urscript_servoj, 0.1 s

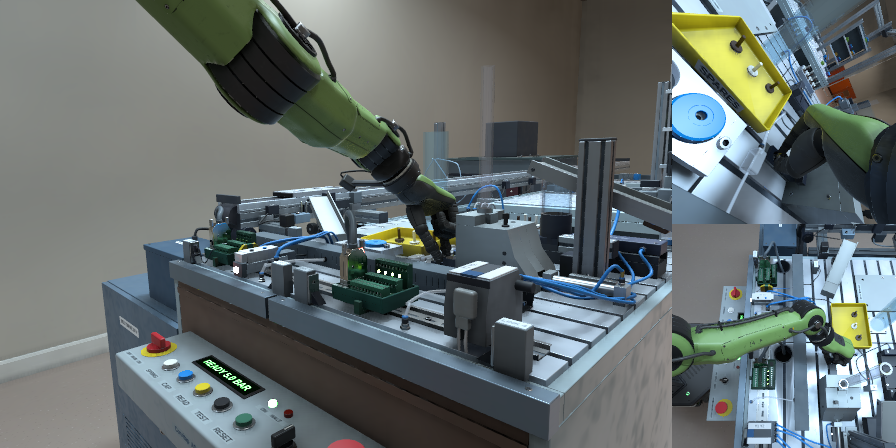R joints 17 40 55 -56 32, 452 -621 807, -27 -26 -93, 70 -71 0, 1, tips 15 35 125, 16 57 126, 7 44 65, -10 42 58. Torso joints 768. Camera -303 -473 980, 99 4 -15, 4 -100 -3
servoj([0.2893, 0.6927, 0.9680, -0.9811, 0.5522])
rq_move(253)
set_thumb([0.015, 0.035, 0.125])
set_index([0.016, 0.057, 0.126])
set_middle([0.007, 0.044, 0.065])
set_ring([-0.010, 0.042, 0.058])
set_torso([0.768])

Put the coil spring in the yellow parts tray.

servoj([0.2939, 0.6974, 0.9816, -1.0088, 0.5621])
rq_move(255)
set_thumb([0.016, 0.043, 0.122])
set_index([0.017, 0.049, 0.123])
set_middle([0.007, 0.045, 0.064])
